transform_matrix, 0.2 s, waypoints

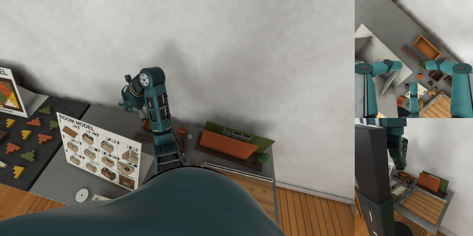R 450 281 254, 11 12 -99, 17 -98 -10, 56, tips 0 -36 142, 32 18 142, -32 18 142. Base. Camera 99 17 803, 54 13 -83, 24 -97 0
matrix: 0.979 0.172 0.106 0.450 0.159 -0.980 0.119 0.281 0.124 -0.099 -0.987 0.254; gripper: 0.056; thumb: 0.000 -0.036 0.142; index: 0.032 0.018 0.142; middle: -0.032 0.018 0.142
base: 0.000 0.000 0.000

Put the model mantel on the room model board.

matrix: 0.979 0.171 0.106 0.450 0.159 -0.980 0.119 0.281 0.125 -0.099 -0.987 0.233; gripper: 0.057
